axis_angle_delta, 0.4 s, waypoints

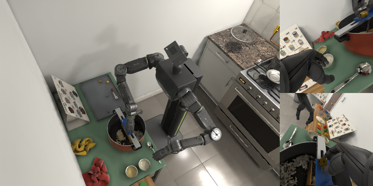R 465 126 176, 0 1 -100, 52 86 0, 9, tips 7 23 104, 18 53 106, 6 37 59, -8 33 54, -18 33 48. L 371 357 123, 0 -24 -97, -100 0 0, 35, tips 13 -15 105, 18 -63 105, 3 -63 105, -10 -64 102, -24 -66 92. Base. Camera 820 720 1620, -33 -49 -81, -88 48 6

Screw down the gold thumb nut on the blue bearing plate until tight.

right position: -0.1 0.0 0.1; gripper: 1.5; thumb: 0.5 -0.5 0.0; index: -0.6 0.5 0.0; middle: 0.0 0.0 0.0; ring: 0.0 0.0 -0.1; little: 0.0 0.0 0.0
left position: 0.0 0.0 0.0; rotation: 1.00 -0.03 0.03 0.1; gripper: 3.6; thumb: 0.0 0.0 -0.1; index: 0.0 0.0 0.0; middle: 0.0 0.0 0.0; ring: 0.0 0.0 0.0; little: 0.0 0.0 0.0
base: 0.0 0.0 0.0
